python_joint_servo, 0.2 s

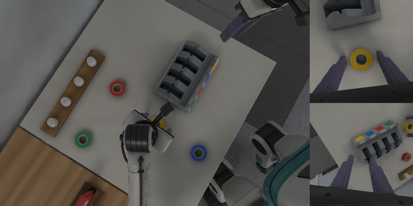R joints 83 37 -77 101 -89 80 -107, 479 -65 174, 8 34 -94, 15 92 35, 38. L joints 23 48 -28 113 63 -92 146, 417 237 19, 9 -25 -96, -95 -32 0, 74. Torso joints 330. Base. Camera 335 297 971, 14 -10 -98, -60 -80 -1
right.servo_j([1.451, 0.637, -1.348, 1.760, -1.550, 1.388, -1.874])
right.gripper.move(0.038)
left.servo_j([0.403, 0.835, -0.496, 1.964, 1.102, -1.604, 2.557])
left.gripper.move(0.074)
torso.move(0.330)
base.move(0.000, 0.000, 0.000)

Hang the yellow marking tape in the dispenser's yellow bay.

left.servo_j([0.400, 0.835, -0.497, 1.963, 1.100, -1.601, 2.556])
left.gripper.move(0.034)
